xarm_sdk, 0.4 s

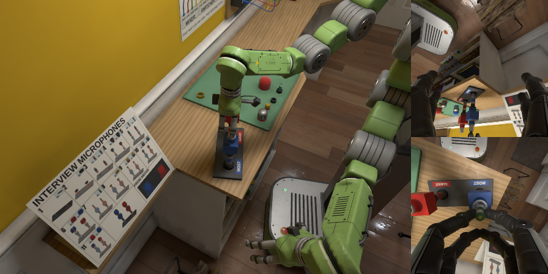R 490 170 231, 0 0 -100, -8 100 0, 8, tips 19 -11 146, 18 13 146, -18 5 146, -18 -5 146. L 304 503 181, 26 -43 -87, 85 52 0, 126, tips 18 74 147, 18 -74 147, -18 -74 147, -18 74 147. Base. Camera 435 830 946, 12 -64 -76, -98 -20 0
right.set_servo_cartesian([489.5, 169.9, 231.0, -179.9, 0.0, -175.2])
right.set_gripper_position(54)
right.move_thumb(18.7, -10.6, 145.8)
right.move_index(18.4, 13.4, 145.6)
right.move_middle(-18.4, 5.5, 145.8)
right.move_ring(-18.4, -4.8, 146.0)
left.set_servo_cartesian([303.9, 502.9, 181.1, 179.9, 30.1, 121.6])
left.set_gripper_position(850)
left.move_thumb(18.4, 74.0, 146.6)
left.move_index(18.4, -74.1, 146.5)
left.move_middle(-18.4, -74.1, 146.5)
left.move_ring(-18.4, 74.1, 146.5)
base.move(0.0, 0.0, 0.0)

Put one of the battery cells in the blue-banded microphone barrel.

right.set_servo_cartesian([489.7, 170.0, 224.9, -180.0, 0.0, -175.2])
right.set_gripper_position(0)
right.move_thumb(18.7, 2.5, 139.7)
right.move_index(18.4, -7.3, 136.4)
right.move_middle(-18.4, -16.5, 133.5)
right.move_ring(-18.4, 17.2, 133.7)
left.set_servo_cartesian([304.1, 503.1, 180.9, 179.8, 30.0, 121.6])
base.move(0.1, 0.1, 0.0)
